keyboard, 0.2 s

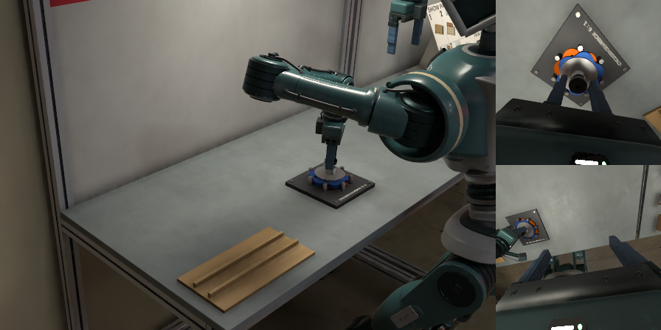R 432 486 1647, 1 100 0, 70 0 72, 110. L 236 742 1454, 0 100 1, -25 1 -97, 41. Base. Camera 818, 1 46 89, 100 -3 0

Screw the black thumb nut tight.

L> q23
